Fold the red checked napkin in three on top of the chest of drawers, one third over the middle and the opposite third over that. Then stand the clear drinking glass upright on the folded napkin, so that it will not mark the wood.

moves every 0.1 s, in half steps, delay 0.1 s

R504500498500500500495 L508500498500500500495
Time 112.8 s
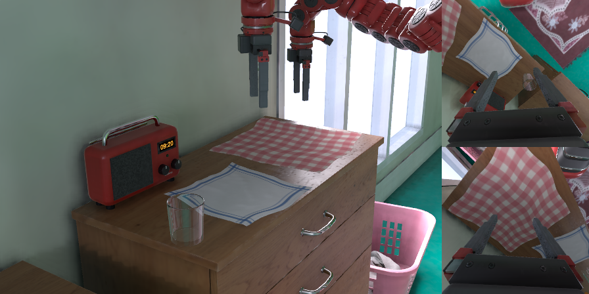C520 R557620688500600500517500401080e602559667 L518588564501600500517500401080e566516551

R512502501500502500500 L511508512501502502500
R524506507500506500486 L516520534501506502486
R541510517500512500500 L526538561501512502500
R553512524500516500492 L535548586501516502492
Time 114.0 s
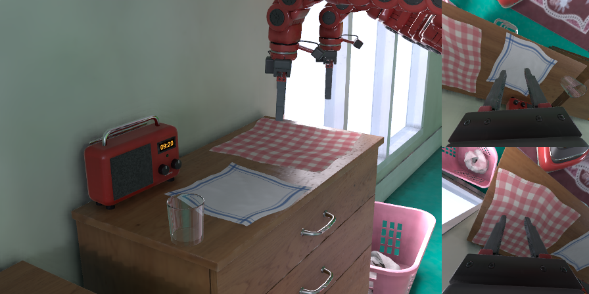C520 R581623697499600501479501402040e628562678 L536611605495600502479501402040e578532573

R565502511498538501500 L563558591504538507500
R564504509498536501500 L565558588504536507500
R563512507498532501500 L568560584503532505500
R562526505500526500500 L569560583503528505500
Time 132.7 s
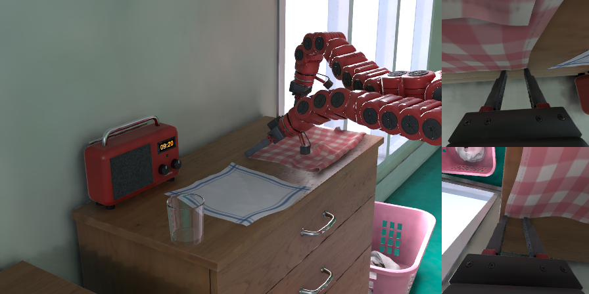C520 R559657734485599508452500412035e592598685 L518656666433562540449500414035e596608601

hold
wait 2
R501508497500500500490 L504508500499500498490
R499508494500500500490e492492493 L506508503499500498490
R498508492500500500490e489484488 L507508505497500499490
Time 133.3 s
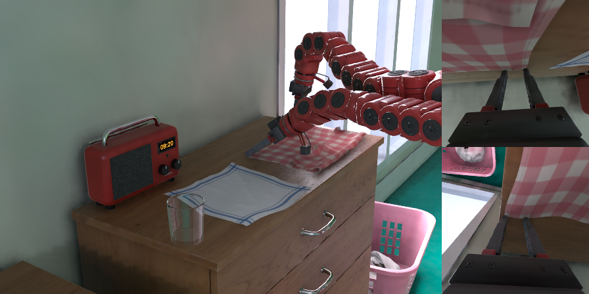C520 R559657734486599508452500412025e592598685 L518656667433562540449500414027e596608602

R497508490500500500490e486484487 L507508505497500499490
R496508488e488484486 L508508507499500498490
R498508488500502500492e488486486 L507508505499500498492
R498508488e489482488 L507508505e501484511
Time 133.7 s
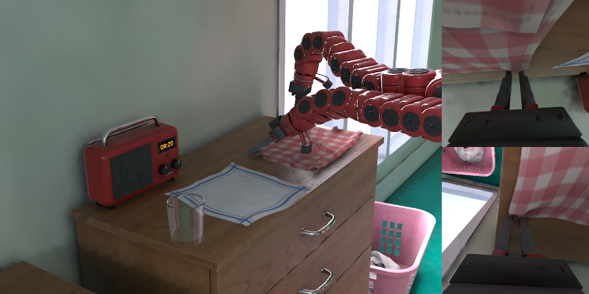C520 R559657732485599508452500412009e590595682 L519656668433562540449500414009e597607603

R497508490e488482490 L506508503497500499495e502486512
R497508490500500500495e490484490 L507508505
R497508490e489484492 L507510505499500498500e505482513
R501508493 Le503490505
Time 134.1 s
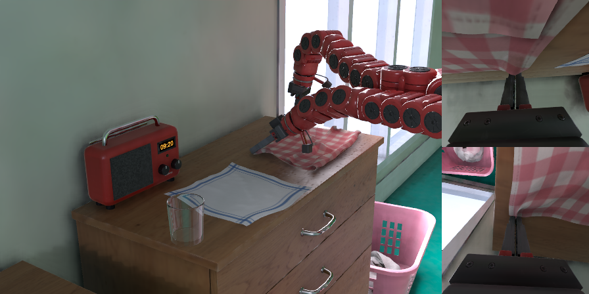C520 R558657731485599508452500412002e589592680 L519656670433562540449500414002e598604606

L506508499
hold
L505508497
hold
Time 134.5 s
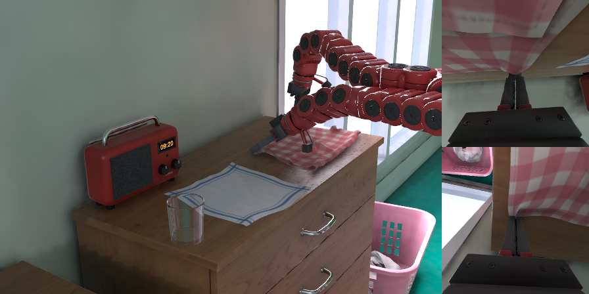C520 R558657730485599508452500412002e588591680 L520656670433562540449500414002e598605606

hold
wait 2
Re503516510
Re507528512
Re510542515
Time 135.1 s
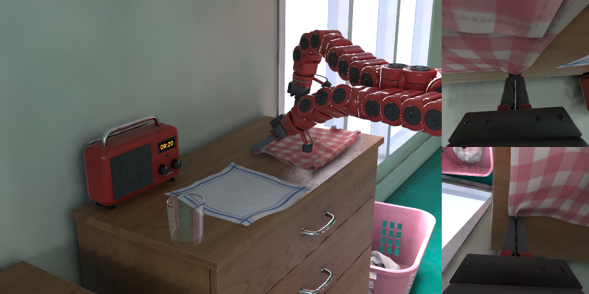C520 R558657730485599508452500412002e588591680 L520656670433562540449500414002e598605606

Re518554520
Re519554524
Re517534523
R500504500500500504500e524530519 L504506495
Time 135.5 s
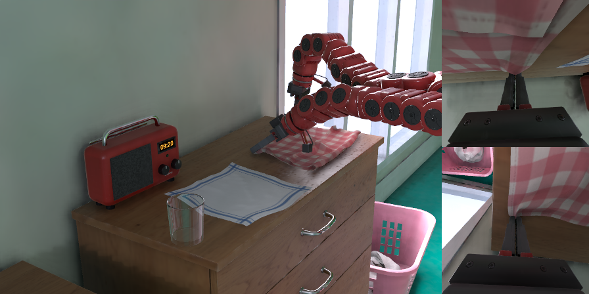C520 R558657730486599509452501412002e592600683 L520656670433562540449500414002e598605606

R500498500504500512500e538532511 L504500495
R502488499509502520500 L506488494
R508470498516502530500e592534498 L510472493500502500500
R515452494521502534500e621532506 L513456491
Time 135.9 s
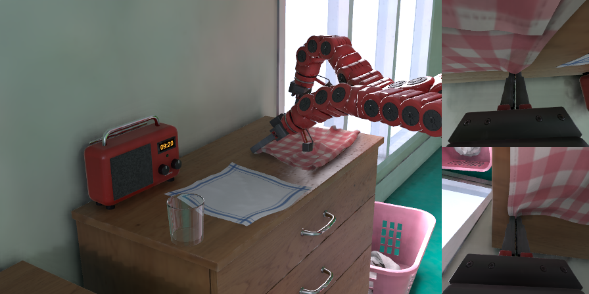C520 R557655730476596513451500413002e601606683 L520654670433563540449500414002e597604604

R519440490522502536500e639526514 L517448486501502502500
R527434479519500535500e642512524 L526436486502502504500e510502472
R536428469513500534500e635498527 L533430478502502504500e522510473
R551438459511500528500e635504527 L549434469504504507500
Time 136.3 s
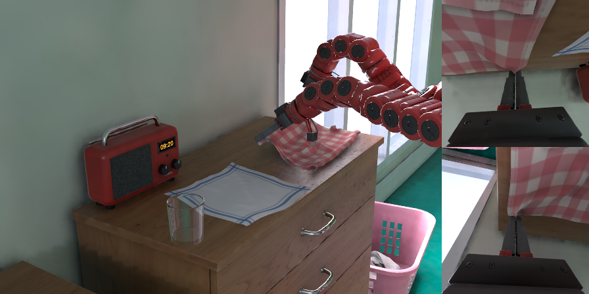C520 R561644728458587527449502414002e626609686 L524644668433562541448500415002e600605599

R567454451509502525500e632510522 L564454459505504509500
R576482448509502520500e626520507 L572476452507502510500e553540485
R577500449505500518500 L570496449507500510500e617572503
R574516451500500513500 L568512452508500511500e629578520
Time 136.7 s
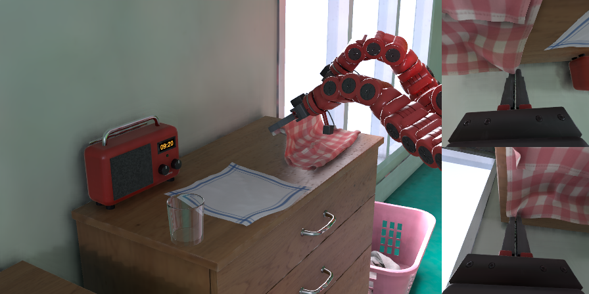C520 R573638720448578534447502415002e649612687 L535637661431557545446501416002e613614593

R568532454492502511500 L567538448509500518500e649604529
R568546457484502509500 L568558441511498526500
R565546456481502508500 L565556447514496531500
R563540457480502506500 L565548452516498534500
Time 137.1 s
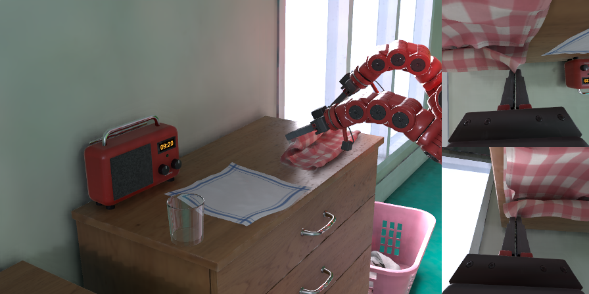C520 R586645711443577530446492416002e665617683 L549644651425542552444502417002e639631595

R557532463482502505500 L559534457515498533500e598596470
R548522467487502505500e551510482 L548520463515498528500e553572481
R535514477490502503500e540500485 L534504475512498523500e546568471
R526508481492500502500e529494491 L525504482510498515500e534536479
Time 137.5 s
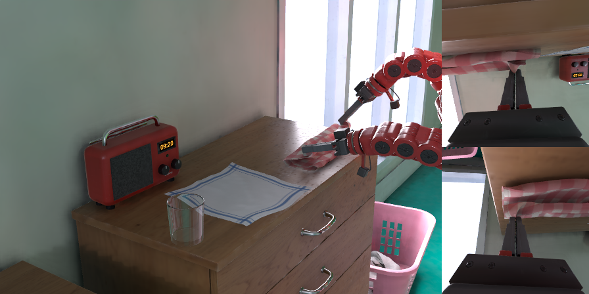C520 R593648707442577525445486418002e675620678 L556648646420527554444501417002e654644590

Re513500500 L517502489506500511500e520526487
Le510504497
hold
hold
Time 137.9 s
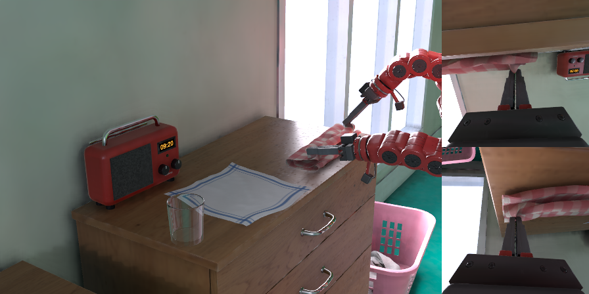C520 R595649705442578523446483418002e677621678 L558648645419522555444500417002e657647588

hold
R504500498 L504502498
hold
L504502500
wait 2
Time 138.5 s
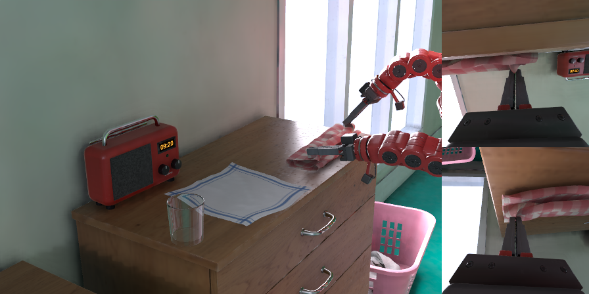C520 R595649705442578523446483418002e677620678 L558648645419522555444500417002e657647588

L502502499
hold
hold
R505500502500502500513 L503500494500500500513
R511500503500502500528 L503500489500500500527
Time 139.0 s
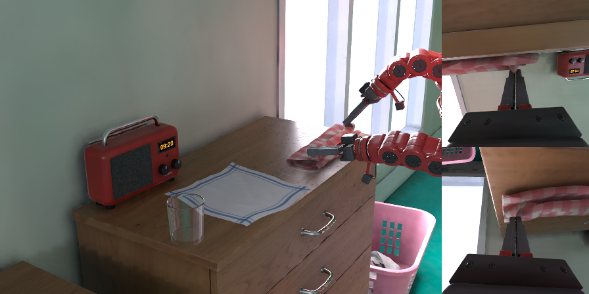C520 R595649705442578523445483418002e677620678 L558648645419522555444500417004e657647588

R514500504 L503500485
R515500503501500502533 L503502485500500500526
R515502503 L505500484
R517500502 L506500481
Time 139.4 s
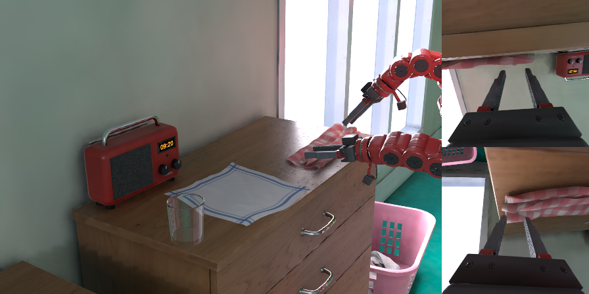C520 R597649706441578523445483418044e679621677 L558648643420522555444500417045e658648587

R523496497498500501500 L516498475500498500500
R531488490 L528498471496498497500
R535476486496500500500e531472499 L541492467494500492500e523488497
R533464485e531452504 L544482463490500485508e531460506
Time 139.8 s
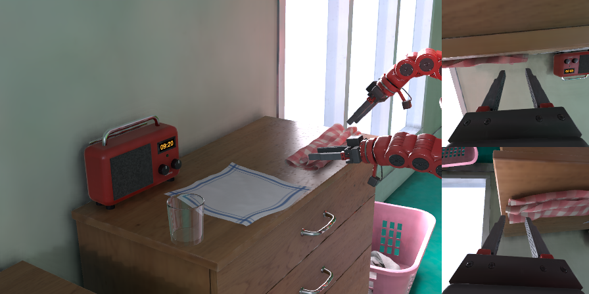C520 R602647705441578523445482418044e683620676 L563648638420525554444500417045e662648585

R520454491495498496500e513442516 L534468466486500478500e518464508
R509452500498498492500e493444529 L523460472481498474513e495420541
R498448510500498491500e475438538 L512446480480498472500
R493448517499498489500e470438537 L508432485482500471503
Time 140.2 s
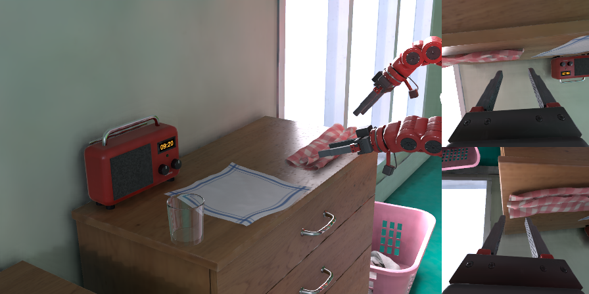C520 R604638705444580521445483418044e683610680 L567641633424540551444500417058e662638589

R493454520500498491500e466450534 L508438489484500475500e464436539
R492462518501498493500 L506446490487500480500e452430542
R495480512 L502466495
R498490505
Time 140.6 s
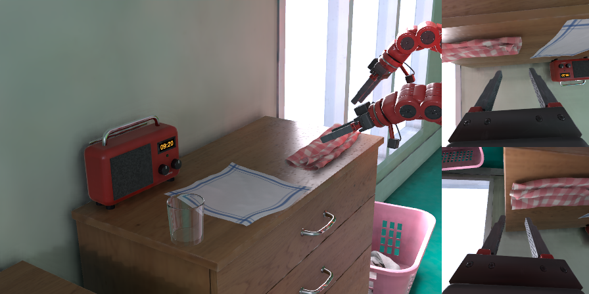C520 R603631709447583520445485418044e678604685 L568631631430553547444500417060e655626596

hold
hold
hold
hold
hold
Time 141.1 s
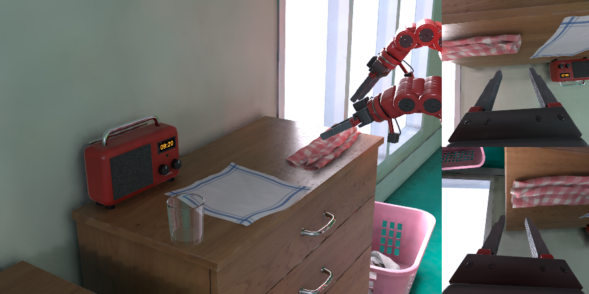C520 R603631709447583520445485418044e678603685 L568630631430554547444500417060e654625597

hold
R500502500 L501498497
hold
hold
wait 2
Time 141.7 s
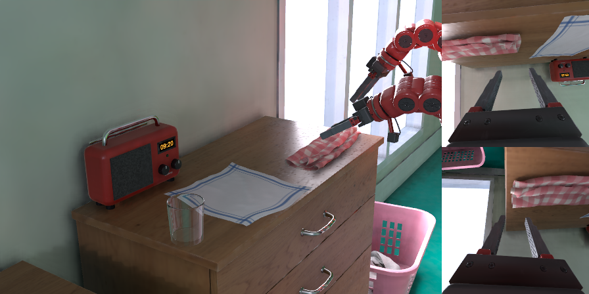C520 R603631709447583520445485418044e678604685 L568630631430554547444500417060e654625597

R496506493501500497504 L495508507496500493497
R489514488502500495510 L486514517490500485500
R480522484502500492500 L477522528484500475500
R476528481502500490515 L472526533481502469494
R473528478502500490500 L470530532480500467500
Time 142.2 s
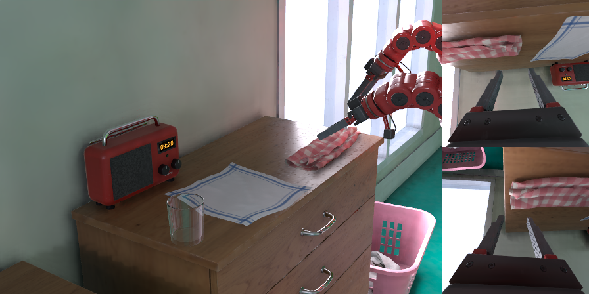C520 R600634707450584521444488418060e674603685 L565633635436564543445500417052e645621600

R473528478502500490507 L470526532480502467496e401442506
R473528478502500490500 L472524533480502467500e392438494
R473530478502500490506 L473522535480502467497
R473530480502500490500 L471530534479502466500
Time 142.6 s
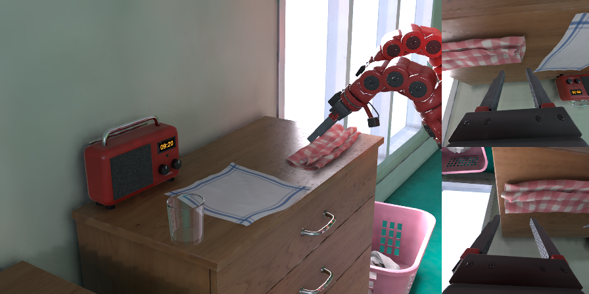C520 R594639703457587522444493418073e667604685 L559638642452582531445499417044e627611601

R474530477503498489504 L470528529480502467497
R478526480503498489500 L476528522481502469500
R481524481502500490503 L482524517485502472500
R485518485501500493500 L487518514488502477500
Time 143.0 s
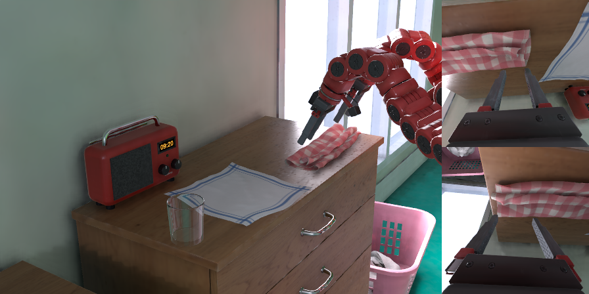C520 R590644700462589524444498417080e660605684 L554643647465591521444498417041e604599598

R490514490500500496500 L490508512494500480500
R494508494501500497500
hold
L504500500502500499500
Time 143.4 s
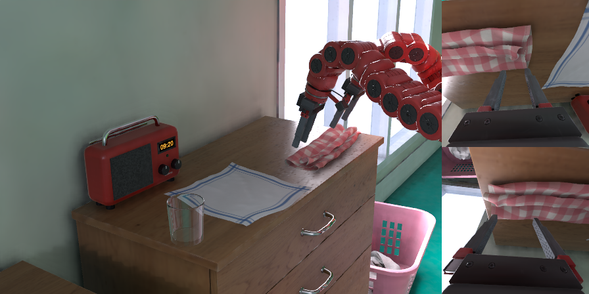C520 R588646699464590524444500417080e657605684 L551644649475596516444500417041e597590598

L501500497
hold
R503500501500500500493
R514500509499500498500 L505502497e497488495
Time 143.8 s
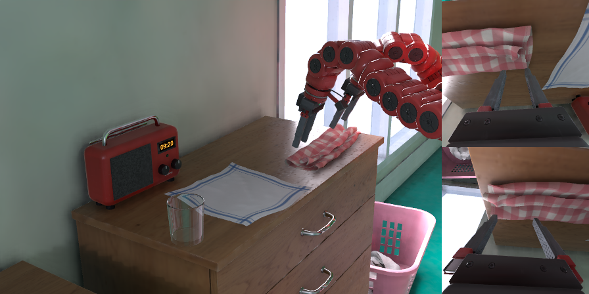C520 R588646699465590524444500417079e657605684 L551644649476596516444500417041e597590598

R527502520498500496482 L506506494500500500497e495488491
R540504533498500496500 L510512493499500498500e495488491
R546508539497500495485 L511520492
R544516540495498491500 L513534491498500496500e499508494
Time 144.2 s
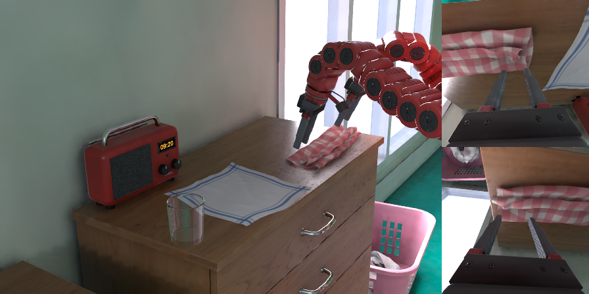C520 R593647704467592522444500417047e660606685 L552646648476596516445500417038e597590597

R538526532492498489500 L514548492e498516496
R524532519492500489500 L510548493496500497500e495514498
R513532507494500489500 L506536494498500496500
R508530498 L505528497
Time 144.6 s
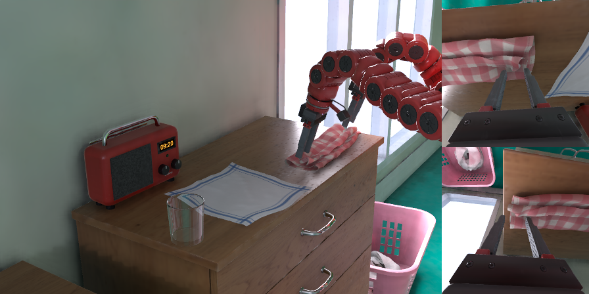C520 R598652708472595517444499417046e660609686 L554654647478596514444500417038e597593596

R504520498500500496489 L502514499500500500490
R502512495 L502510499500500500500
R499506494499500498477 L504504498500500500481
R498502492
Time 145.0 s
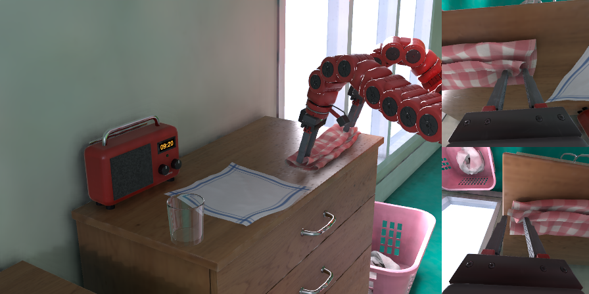C520 R598654708474595517445500417023e659610685 L554656647479597514444500417020e596594596

R498502492500500500488 L504500498500500500490
R498502492
R498500492500500500489 L502500499500500500495
R498500492 L502502499500500500495
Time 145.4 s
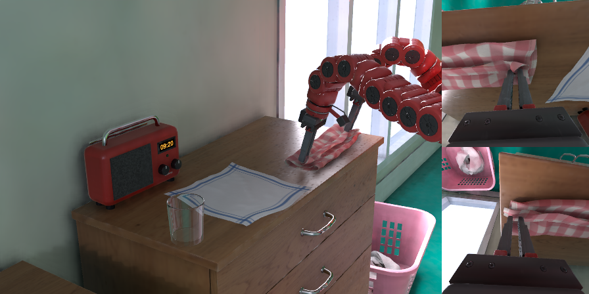C520 R597655707475595517445500417000e658610685 L554656648479597514444500417002e596594596

R498500492
hold
L504500498
hold
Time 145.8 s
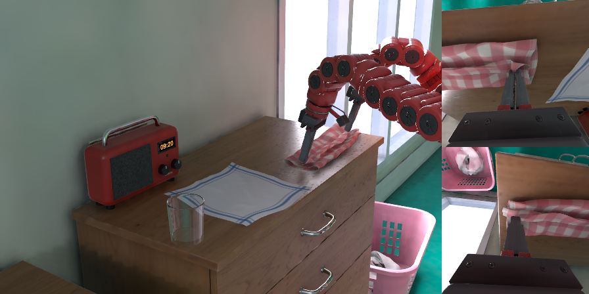C520 R597654706475595517445500417000e658610685 L554656648479597514444500417002e596594597

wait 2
R499488498502500504510 L503498496506502511500
R499476498504502507531 L503494496512502518500
R493464495507502510500 L508488498520502528500e564568468
R488462490509500513540 L507480501524500532500e588574478
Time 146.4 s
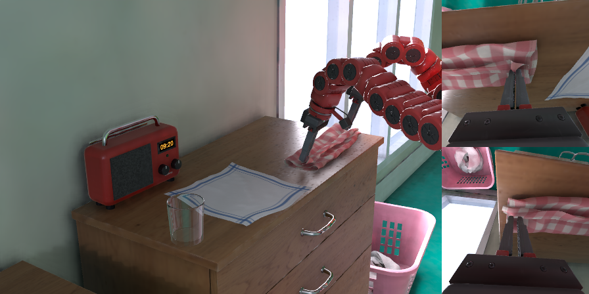C520 R596651706472594519444500417022e659608685 L554655647470593519443499418002e601600593

R480470484508498511536 L507474505525500534500e613580503
R478480480505500509500 L504476498524498532500e619572523
R473490476503500505522 L507488492521498530500e622566532
R473494476503500505500e479498502 L506496486521496532500e620562529
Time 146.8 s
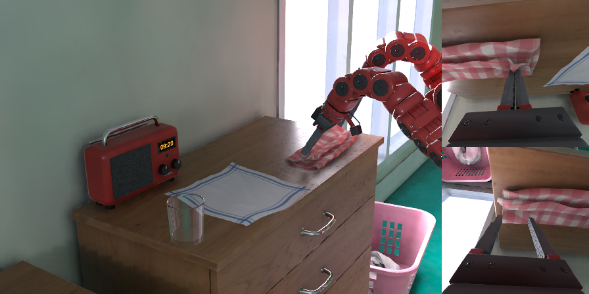C520 R592647703467592522444500417072e659606685 L555651648454582533443501418002e622614595

R475496475503500505508 L509494486522498536500e617558524
R481498478 L510494485521498539500e612560515
R487500484 L513492486522498541500e603558506
L516492487522496541500
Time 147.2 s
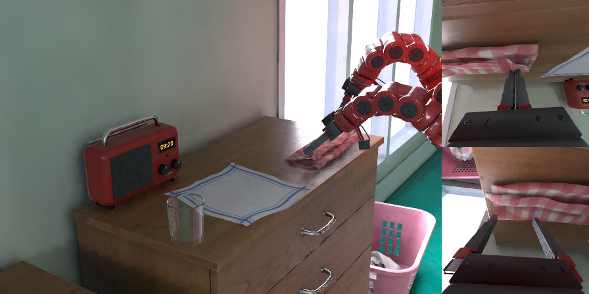C520 R588646699465591523444500417080e656606685 L557649646438565544443502418002e641624597

R498500496 L516492487523496540500
L516490487523496540500e571576476
L517492484523498540500e558588469
L517488486524498541500e552592461
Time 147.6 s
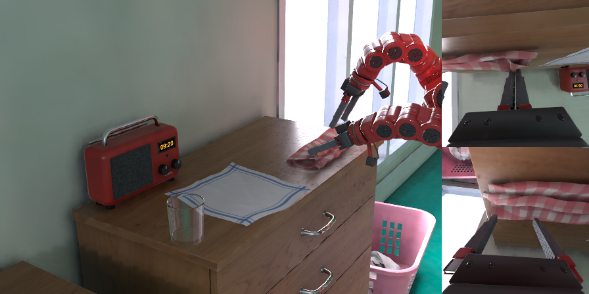C520 R588646699465591523444500417080e656606685 L560648644426543551443500418002e655636593

L520494487526498540500
L520496487526498540500
L522500486525498539500
L522502486522498533500
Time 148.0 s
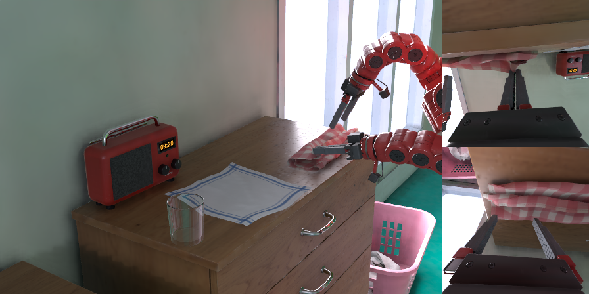C520 R588646699465591523444500417080e656606685 L563647642418517555444500417002e663650585

L518502488520500528500
hold
hold
hold
